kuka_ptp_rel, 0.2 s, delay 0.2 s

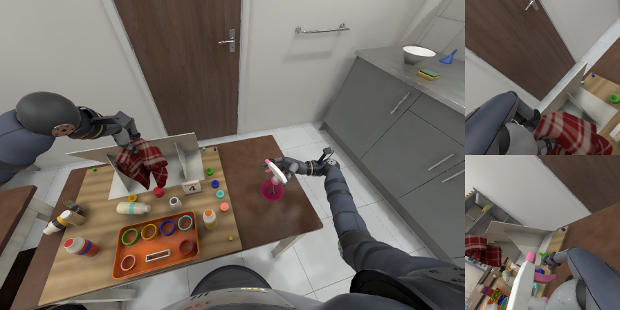R joints 18 20 6 62 98 -94 -6, 482 -204 135, -47 88 -10, 88 45 -12, 96, tips 15 -9 124, 23 103 125, 6 103 125, -10 41 66, -22 39 59. L joints 57 63 -45 128 59 -87 49, 486 248 332, 0 0 -100, -100 10 0, 0, tips 17 -37 124, 23 -52 126, 4 -49 126, -13 -47 122, -27 -49 110. Torso joints 745. Base. Camera 126 -7 701, 63 -6 -77, -9 -100 0

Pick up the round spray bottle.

R: PTP_REL {A1 0.04, A2 0.00, A3 -0.01, A4 -0.08, A5 0.00, A6 -0.01, A7 -0.03}
R: GRIP(84.0)
R: SET_thumb({thumb_x 0.2, thumb_y 2.5, thumb_z 0.4})
R: SET_index({index_x -0.5, index_y -3.7, index_z 0.3})
R: SET_middle({middle_x 0.0, middle_y -2.7, middle_z 0.0})
L: PTP_REL {A1 0.02, A2 -0.05, A3 -0.02, A4 -0.04, A5 -0.02, A6 -0.02, A7 -0.01}
